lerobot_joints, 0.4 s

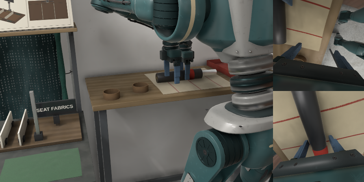R joints 88 21 -113 78 -87 67 -23, 513 -109 26, -1 -1 -100, 98 -18 -1, 68. L joints 96 18 -115 105 -89 66 -14, 385 31 70, -1 -1 -100, -98 17 1, 110. Torso joints 447. Base. Camera -662 630 427, 87 -36 -33, -40 -92 -4
{"right_j1.pos": 88.0, "right_j2.pos": 21.4, "right_j3.pos": -113.3, "right_j4.pos": 78.1, "right_j5.pos": -86.6, "right_j6.pos": 66.6, "right_j7.pos": -23.1, "right_grip.pos": 62, "left_j1.pos": 96.3, "left_j2.pos": 17.8, "left_j3.pos": -114.5, "left_j4.pos": 105.3, "left_j5.pos": -89.2, "left_j6.pos": 66.2, "left_j7.pos": -14.0, "left_grip.pos": 100, "t1.pos": 447.4, "forward.pos": 0.0, "left.pos": 0.0, "turn_left.pos": 0.0}

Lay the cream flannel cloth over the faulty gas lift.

{"right_j1.pos": 97.1, "right_j2.pos": 33.0, "right_j3.pos": -113.1, "right_j4.pos": 97.3, "right_j5.pos": -86.1, "right_j6.pos": 70.7, "right_j7.pos": -17.0, "right_grip.pos": 25, "left_j1.pos": 95.5, "left_j2.pos": 17.2, "left_j3.pos": -114.7, "left_j4.pos": 104.1, "left_j5.pos": -89.5, "left_j6.pos": 65.8, "left_j7.pos": -14.6, "left_grip.pos": 64, "t1.pos": 446.6, "forward.pos": -0.2, "left.pos": 0.1, "turn_left.pos": 0.0}
